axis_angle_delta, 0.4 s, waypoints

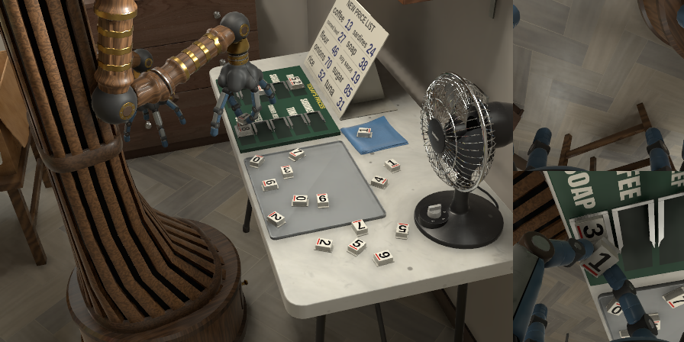R 365 -69 816, 0 -1 -100, 30 -95 1, 24, tips 0 -22 178, 119 0 175, 0 22 179, -119 0 175. L 198 419 567, 0 0 -100, 0 -100 0, 195, tips 0 110 179, 110 0 179, 0 -110 179, -110 0 179. Base. Camera -242 -1572 1774, 31 75 -58, 90 -44 -8

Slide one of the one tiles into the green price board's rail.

right position: 2.1 9.0 -1.0; rotation: 0.04 -0.03 -1.00 16.1; gripper: 0.8; thumb: 0.0 0.2 -0.1; index: 1.0 0.0 -0.5; middle: 0.0 -0.3 -0.1; ring: -1.0 0.0 -0.5
left position: 0.0 0.0 0.0
base: 0.0 0.0 0.1
